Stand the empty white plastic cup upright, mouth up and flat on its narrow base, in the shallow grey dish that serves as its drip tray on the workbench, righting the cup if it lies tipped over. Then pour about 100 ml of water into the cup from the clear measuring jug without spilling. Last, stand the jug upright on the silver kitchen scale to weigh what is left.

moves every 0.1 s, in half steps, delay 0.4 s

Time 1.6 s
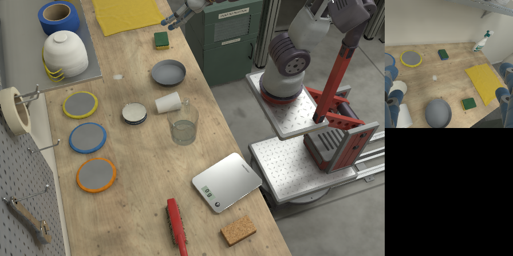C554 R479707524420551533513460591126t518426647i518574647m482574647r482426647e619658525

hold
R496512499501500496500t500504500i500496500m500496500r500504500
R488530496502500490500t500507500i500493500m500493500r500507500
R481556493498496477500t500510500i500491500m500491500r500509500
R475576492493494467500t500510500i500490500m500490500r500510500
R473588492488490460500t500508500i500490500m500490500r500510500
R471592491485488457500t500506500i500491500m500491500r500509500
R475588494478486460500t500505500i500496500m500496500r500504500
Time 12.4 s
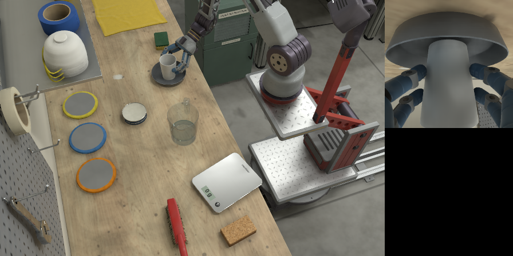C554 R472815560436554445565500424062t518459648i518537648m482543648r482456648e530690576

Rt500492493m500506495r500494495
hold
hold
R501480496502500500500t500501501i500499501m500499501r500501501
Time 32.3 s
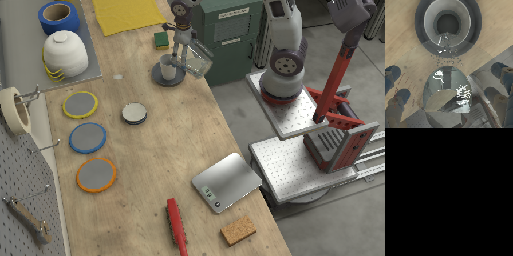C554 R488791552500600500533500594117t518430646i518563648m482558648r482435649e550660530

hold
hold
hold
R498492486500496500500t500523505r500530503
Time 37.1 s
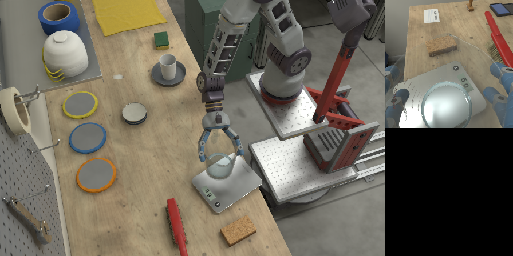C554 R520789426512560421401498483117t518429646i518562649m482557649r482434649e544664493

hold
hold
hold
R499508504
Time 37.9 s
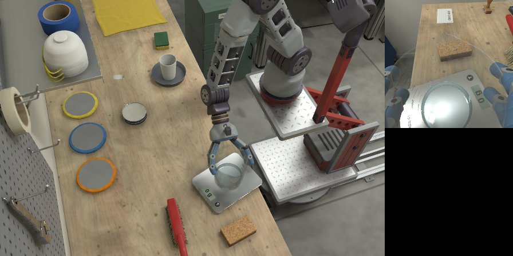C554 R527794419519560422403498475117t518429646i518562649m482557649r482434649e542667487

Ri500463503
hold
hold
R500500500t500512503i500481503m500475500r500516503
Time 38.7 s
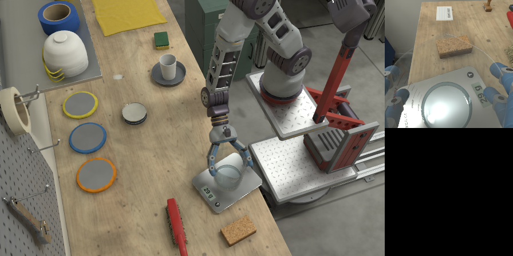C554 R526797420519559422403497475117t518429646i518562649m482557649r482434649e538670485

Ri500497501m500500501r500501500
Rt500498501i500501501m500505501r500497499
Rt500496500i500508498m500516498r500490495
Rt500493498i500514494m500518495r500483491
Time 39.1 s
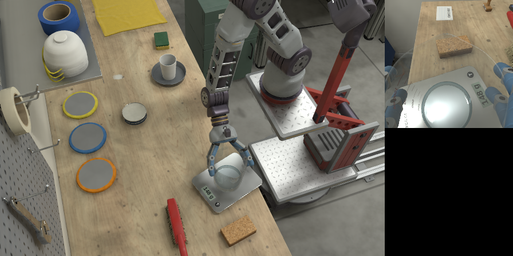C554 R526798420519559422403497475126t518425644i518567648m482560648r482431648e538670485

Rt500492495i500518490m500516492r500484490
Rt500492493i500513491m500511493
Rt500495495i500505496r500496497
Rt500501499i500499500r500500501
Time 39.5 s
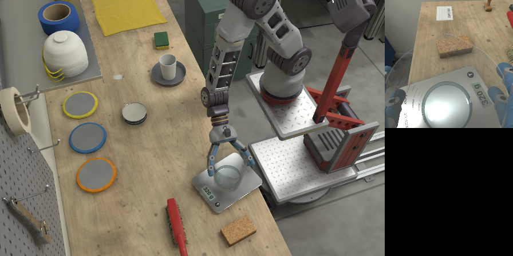C554 R526797420519559422403497475126t519421644i518572647m482567649r482428647e538670485

Rt500503502r500502502
Rr500503502
hold
R499492504
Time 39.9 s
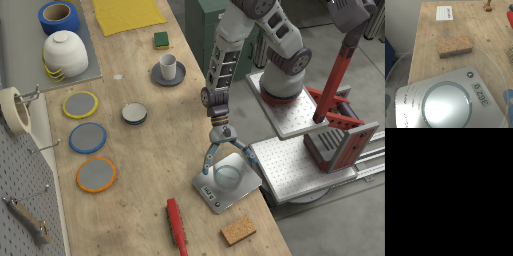C554 R526797420519559422403497475126t518412638i518587638m482583641r482412638e538670485

R496480510
R493462521
R491444533
R489424547
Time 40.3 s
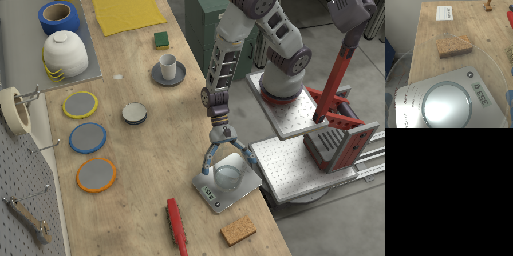C554 R526798420519559422403497475126t518415640i518585640m482585640r482415640e538670485

R485412554
R485412558
R485420554
R489436543
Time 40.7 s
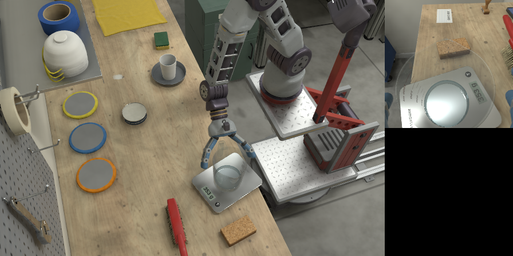C554 R525791424519559422403497475126t518415640i518585640m482585640r482415640e543666491

R491456529
R496476515
hold
hold
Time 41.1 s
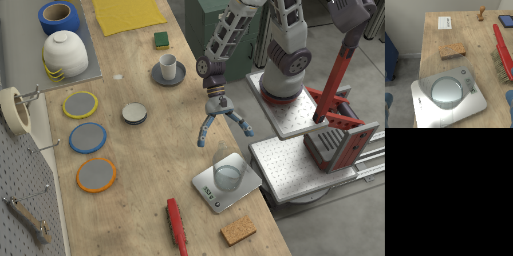C554 R522774435518559422403497475126t518415640i518585640m482585640r482415640e558657505

hold
R500500500
hold
hold
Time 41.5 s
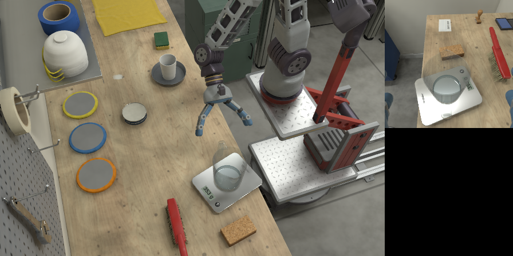C554 R521767439519559422403497475126t518415640i518585640m482585640r482415640e564655509

hold
hold
hold
hold
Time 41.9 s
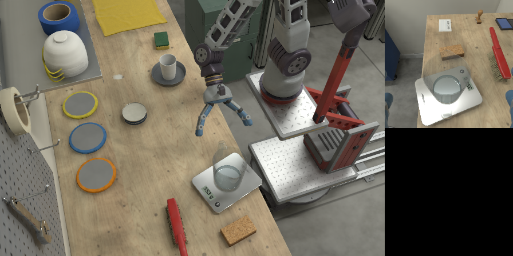C554 R521767439519559422403497475126t518415640i518585640m482585640r482415640e564656509

hold
hold
hold
hold
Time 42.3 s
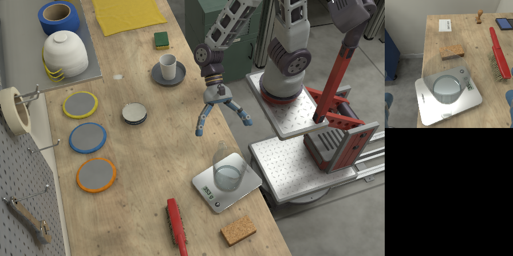C554 R521767439519559422403497475126t518415640i518585640m482585640r482415640e564656509

hold
hold
hold
hold
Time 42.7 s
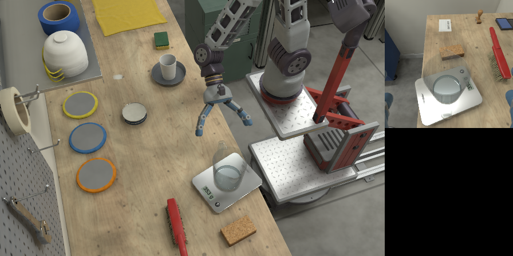C554 R521767439519559422403497475126t518415640i518585640m482585640r482415640e564656509

done
